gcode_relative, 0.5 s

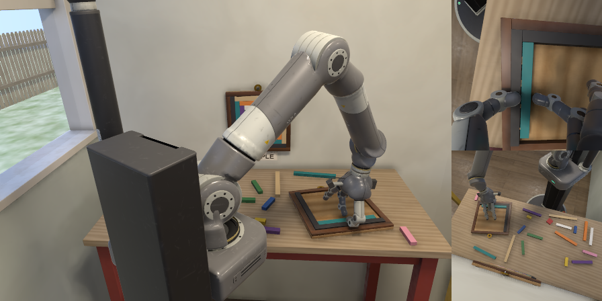R 572 -115 882, -6 13 -99, 68 73 5, 20, tips 0 -23 158, 30 116 164, 0 21 161, -30 116 164. Base. Camera -383 -481 1573, 66 63 -40, 67 -74 -6

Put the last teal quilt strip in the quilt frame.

G91 G1 X5.7 Y7.6 Z21.7 A-0.7 B0.2 C-0.8 S21.2
M100 (index) 0.0 3.9 -3.6
M100 (middle) 0.0 0.4 -0.9
M100 (ring) 0.0 3.9 -3.6
